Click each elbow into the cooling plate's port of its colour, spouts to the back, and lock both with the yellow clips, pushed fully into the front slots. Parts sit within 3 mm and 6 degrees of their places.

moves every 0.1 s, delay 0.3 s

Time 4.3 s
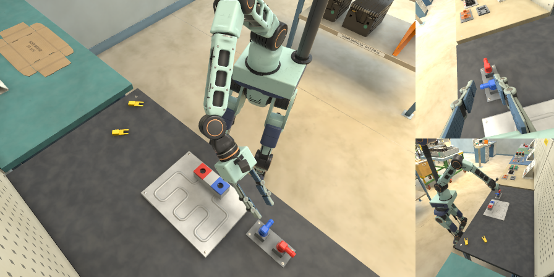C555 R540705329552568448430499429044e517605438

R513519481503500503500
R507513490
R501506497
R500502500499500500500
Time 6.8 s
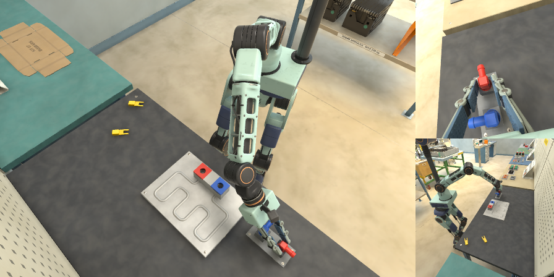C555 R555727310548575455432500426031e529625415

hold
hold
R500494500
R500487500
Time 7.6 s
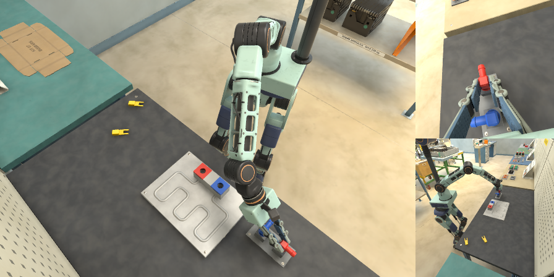C555 R555723310548575455432500427021e529623416

R500487499
hold
hold
hold
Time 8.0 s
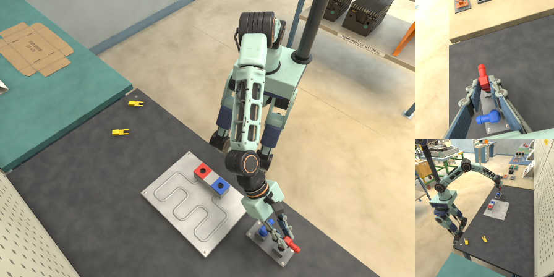C555 R555712310548575455432500427021e532618418

R494497507500505500500
R487494515500510500500
R478487526500517500500
R471484534501523500500
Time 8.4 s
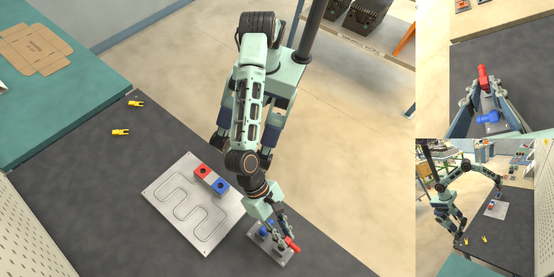C555 R554712311548575455432500427021e532618419

R466482540501527500500
R464484542501528501500
R463487542501529501500
R464489541501529500500
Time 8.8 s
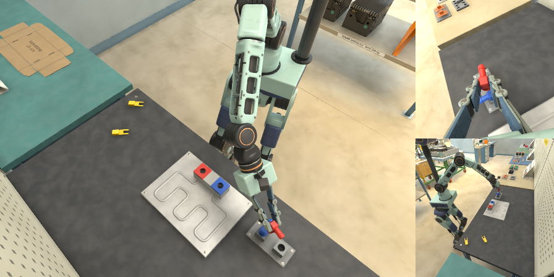C555 R544706322533575443413500450021e531604431

R462493542501529500500
R462497543501530500500e498486534
R464502542501529500500e487492530
R466505540501527500500
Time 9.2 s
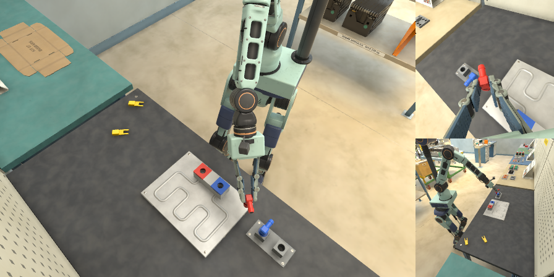C555 R527700340505575434400500492021e535590449

R467508537500526501500
R466512539500527501500
R467515537500526500500
R471518533500522500500
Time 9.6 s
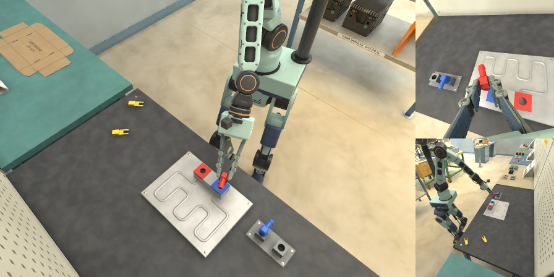C555 R511700358478575438406500534021e533585463

R480518522500515500500
R490515511500507500500
R496509504
R499504501500501500500
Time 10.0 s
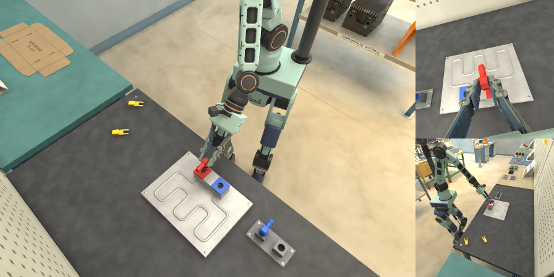C555 R498707374458575449423500564021e531585464

hold
hold
hold
hold
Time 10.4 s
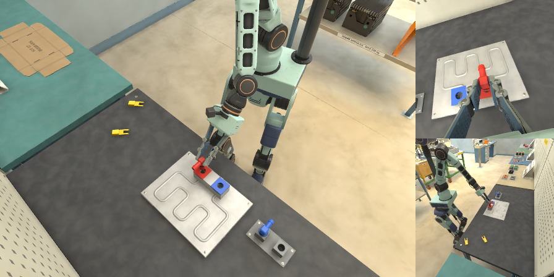C555 R496711376456575451426500568021e528587462

R501502498
R502506496
R501508497
R500508499
R500510500
R501512500
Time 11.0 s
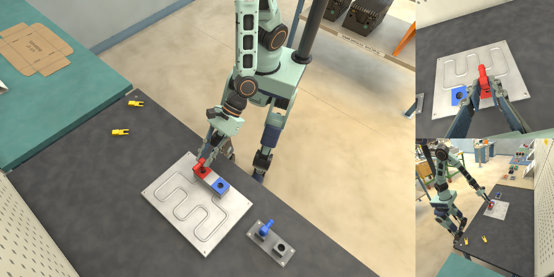C555 R497712375456575451426500568021e527588460

R500514500
R500515500
R500513500499499499500
R500509499
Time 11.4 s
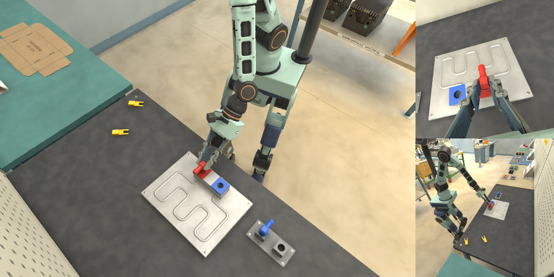C555 R497717374455575451426500568021e523591457

R500505499500500500500
R500505499
hold
hold
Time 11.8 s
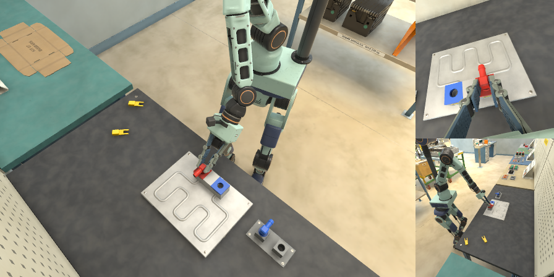C555 R497722375456575450426501567021e518594455

R500501499
R500499499
R500498500
hold
hold
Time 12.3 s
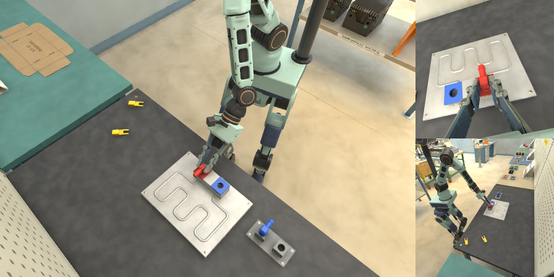C555 R497722375456575451426501567021e518594455

R500499500
R500500500
R500501500
R500501500500500500517
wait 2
R500501500
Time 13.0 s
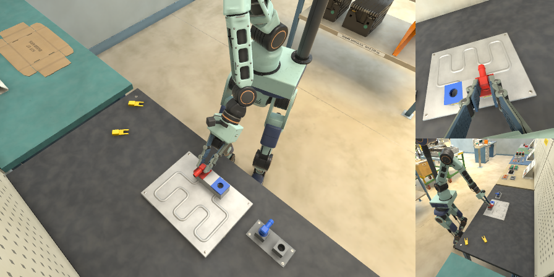C555 R497722375456575451426501567021e518594455

hold
hold
hold
R503492502
R506483502501500500500
